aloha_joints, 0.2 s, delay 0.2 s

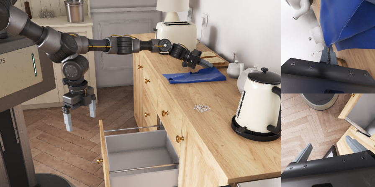R joints 135 -10 -131 103 -33 34 -157, 456 12 913, 0 0 -100, 0 100 0, 110. L joints 51 71 -38 39 -25 13 127, 613 865 899, 91 27 -33, -41 37 -83, 4. Torso joints 597. Camera 1155 -630 1462, -51 75 -43, 83 56 0
[0.886, 1.236, -0.662, 0.680, -0.434, 0.221, 2.215, 0.04, 2.363, -0.166, -2.288, 1.801, -0.576, 0.592, -2.732, 1.00, 0.597]

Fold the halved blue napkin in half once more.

[0.913, 1.227, -0.665, 0.640, -0.443, 0.250, 2.207, 0.23, 2.363, -0.166, -2.288, 1.801, -0.576, 0.592, -2.731, 1.00, 0.597]
